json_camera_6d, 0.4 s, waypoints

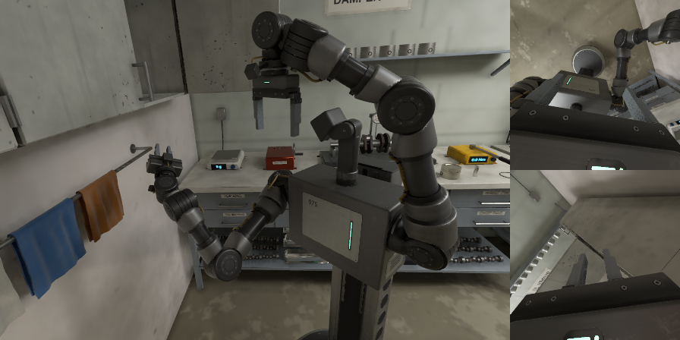R -341 -79 994, -29 -68 67, -83 -16 -53, 30. L 51 -103 651, 5 93 36, -64 -24 72, 110. Camera 1611, -6 -93 -36
{"right": {"position": [-0.341, -0.079, 0.994], "rotation": [-0.465, 0.715, 0.522, -0.835, -0.159, -0.527], "gripper": 0.030}, "left": {"position": [0.051, -0.103, 0.651], "rotation": [-0.763, 0.272, -0.587, -0.645, -0.243, 0.725], "gripper": 0.110}}

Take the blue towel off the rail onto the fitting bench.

{"right": {"position": [-0.386, 0.010, 0.931], "rotation": [-0.289, 0.527, 0.799, -0.844, 0.254, -0.473], "gripper": 0.030}, "left": {"position": [0.051, -0.103, 0.652], "rotation": [-0.762, 0.272, -0.587, -0.645, -0.244, 0.724], "gripper": 0.110}}
